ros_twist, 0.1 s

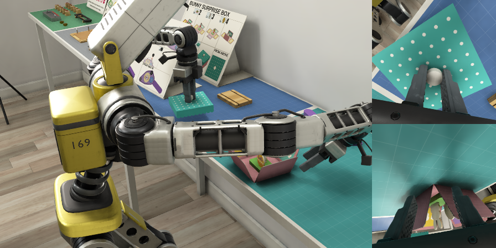R 507 -191 45, -51 44 -74, -66 -75 0, 51. L 319 231 96, 1 -2 -100, 76 65 0, 20. Base. Camera -92 -1053 713, 26 84 -47, 95 -32 -5

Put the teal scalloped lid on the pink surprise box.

right_twist: {linear: {x: 0.000, y: 0.000, z: 0.000}, angular: {x: 0.00, y: 0.00, z: 0.00}}
right_gripper: {position: 0.051}
left_twist: {linear: {x: 0.024, y: -0.155, z: 0.075}, angular: {x: -0.15, y: -0.11, z: 0.12}}
left_gripper: {position: 0.012}
cmd_vel: {linear: {x: 0.000, y: 0.000}, angular: {z: 0.00}}
